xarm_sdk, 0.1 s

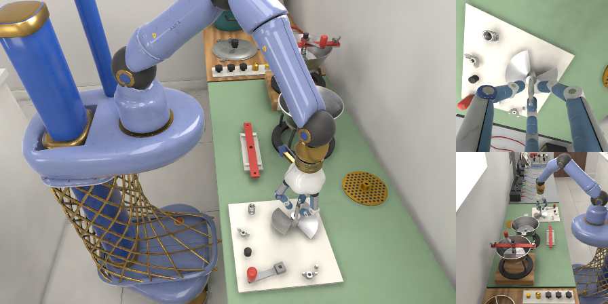R 452 -295 94, 1 -1 -100, 99 -12 1, 24, tips 0 -22 145, 17 10 145, -17 10 145. Base. Camera 234 -757 755, 6 71 -70, 100 -9 -1
arm.set_servo_cartesian([451.7, -294.5, 93.9, 179.5, 0.3, 83.1])
arm.set_gripper_position(145)
arm.move_thumb(0.0, -21.8, 145.2)
arm.move_index(16.6, 9.5, 144.5)
arm.move_middle(-16.8, 9.7, 144.8)
base.move(0.0, 0.0, 0.0)

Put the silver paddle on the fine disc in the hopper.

arm.set_servo_cartesian([451.9, -294.7, 73.5, 179.3, 0.4, 83.1])
arm.set_gripper_position(184)
arm.move_thumb(0.0, -24.2, 146.8)
arm.move_index(21.2, 12.4, 146.1)
arm.move_middle(-20.4, 11.5, 146.4)
base.move(-0.1, 0.0, 0.0)
